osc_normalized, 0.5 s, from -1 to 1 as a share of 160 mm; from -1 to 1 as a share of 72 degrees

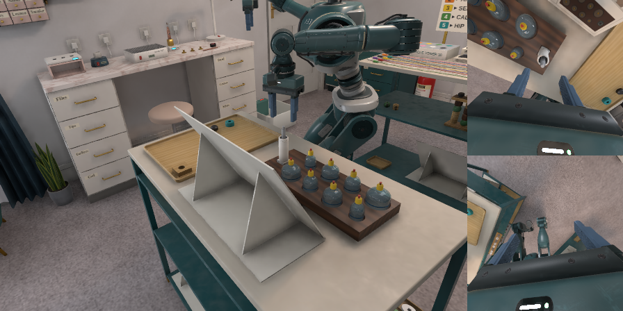R 389 -235 337, 0 0 -100, 0 -100 0, 110. L 210 527 186, 0 0 -100, 86 -51 0, 59. Base. Camera 185 1397 558, 18 -85 -50, -98 -16 -9

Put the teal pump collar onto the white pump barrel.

[0.000, 0.000, 0.000, 0.000, 0.000, 0.000, -1.00, 0.403, -0.537, -0.120, 0.000, 0.001, -0.123, -0.07, 0.000, 0.000, 0.000]
